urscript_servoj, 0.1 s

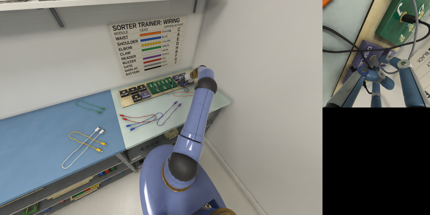R joints 50 60 11 54 32 43 -67, 664 -427 49, 66 4 -75, 75 0 66, 28, tips 0 28 100, 17 9 146, -17 9 146. Torso joints 454. Base. Camera 9 117 654, 57 -28 -77, -44 -90 0
servoj([0.8717, 1.0423, 0.1952, 0.9510, 0.5560, 0.7421, -1.1680])
rq_move(204)
set_thumb([0.000, 0.028, 0.100])
set_index([0.017, 0.009, 0.146])
set_middle([-0.017, 0.009, 0.146])
set_torso([0.454])
set_base([0.000, 0.000, 0.0000])

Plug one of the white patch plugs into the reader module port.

servoj([0.9004, 0.9669, 0.2069, 1.0359, 0.5618, 0.7409, -1.1829])
rq_move(203)
set_thumb([0.000, 0.029, 0.101])
set_middle([-0.016, 0.009, 0.146])
